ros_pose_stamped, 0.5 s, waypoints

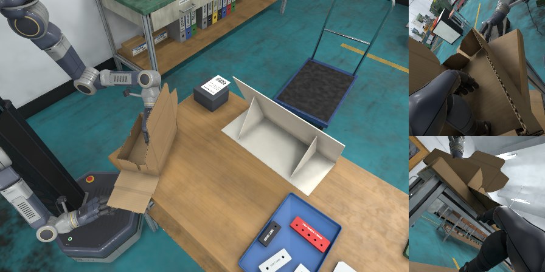R 318 -191 757, 77 31 -56, 50 26 83, 96, tips 15 -12 123, 21 102 125, 4 106 125, -13 106 121, -27 102 104. L 448 50 868, 17 -4 -98, 11 99 -2, 70, tips 14 -4 124, 21 -89 126, 4 -89 125, -12 -90 121, -28 -92 108. Base. Camera 667 -589 1708, -2 61 -79, 100 3 0
right_pose: {position: {x: 0.3176, y: -0.1908, z: 0.7569}, orientation: {x: 0.475, y: 0.745, z: 0.381, w: 0.273}}
right_gripper: {position: 0.0960}
right_thumb: {thumb_x: 0.0148, thumb_y: -0.0119, thumb_z: 0.1227}
right_index: {index_x: 0.0207, index_y: 0.1020, index_z: 0.1254}
right_middle: {middle_x: 0.0040, middle_y: 0.1064, middle_z: 0.1250}
right_ring: {ring_x: -0.0127, ring_y: 0.1062, ring_z: 0.1211}
right_little: {little_x: -0.0273, little_y: 0.1017, little_z: 0.1037}
left_pose: {position: {x: 0.4476, y: 0.0498, z: 0.8678}, orientation: {x: 0.055, y: 0.994, z: -0.016, w: 0.088}}
left_gripper: {position: 0.0705}
left_thumb: {thumb_x: 0.0145, thumb_y: -0.0037, thumb_z: 0.1240}
left_index: {index_x: 0.0210, index_y: -0.0892, index_z: 0.1259}
left_middle: {middle_x: 0.0040, middle_y: -0.0892, middle_z: 0.1253}
left_ring: {ring_x: -0.0124, ring_y: -0.0896, ring_z: 0.1213}
left_little: {little_x: -0.0276, little_y: -0.0917, little_z: 0.1083}
base: {forward: 0.0000, left: 0.0000, turn_left: 0.000}

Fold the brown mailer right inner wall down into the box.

right_pose: {position: {x: 0.3296, y: -0.1924, z: 0.7569}, orientation: {x: 0.474, y: 0.746, z: 0.379, w: 0.273}}
right_thumb: {thumb_x: 0.0149, thumb_y: -0.0120, thumb_z: 0.1231}
right_index: {index_x: 0.0208, index_y: 0.1055, index_z: 0.1243}
right_middle: {middle_x: 0.0041, middle_y: 0.1058, middle_z: 0.1252}
right_ring: {ring_x: -0.0127, ring_y: 0.1064, ring_z: 0.1211}
right_little: {little_x: -0.0282, little_y: 0.1041, little_z: 0.1025}
left_pose: {position: {x: 0.4475, y: 0.0496, z: 0.8598}, orientation: {x: 0.055, y: 0.995, z: -0.016, w: 0.084}}
left_gripper: {position: 0.0691}
left_thumb: {thumb_x: 0.0163, thumb_y: -0.0064, thumb_z: 0.1248}
left_index: {index_x: 0.0209, index_y: -0.0891, index_z: 0.1252}
left_middle: {middle_x: 0.0041, middle_y: -0.0887, middle_z: 0.1253}
left_ring: {ring_x: -0.0123, ring_y: -0.0898, ring_z: 0.1213}
left_little: {little_x: -0.0275, little_y: -0.0909, little_z: 0.1088}
base: {forward: 0.0002, left: -0.0005, turn_left: 0.001}
